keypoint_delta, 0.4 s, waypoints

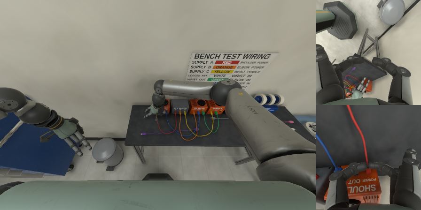R -7 666 445, -5 98 17, -100 -5 1, 0, tips 0 -11 129, 23 91 139, 0 6 131, -23 86 141. L -397 541 226, 18 98 5, -57 6 82, 16, tips 0 18 129, 23 -102 130, 0 -16 130, -23 -103 129. Base. Head 0 51. Camera 703, 0 78 63, 100 0 0

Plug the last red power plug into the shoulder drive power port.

R501498505500500502500500502t500510494i500500501m500485490r500494503 L500501501502499496497499504t500501500i500499499m500500500r500500500 B500500500 E500499
